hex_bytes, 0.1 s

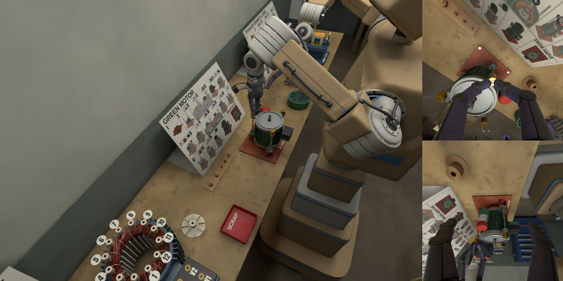R 255 682 845, -30 84 -45, 83 0 -56, 126, tips 0 -75 146, 0 74 147. L 112 680 734, 0 100 0, -23 0 97, 4, tips 0 10 146, 0 -10 147. Base. Camera 862, -7 76 65, 100 9 0

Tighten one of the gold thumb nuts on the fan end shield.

8008008008008008000138008008008008008007FF800819800800800F99800800800800800800800800800
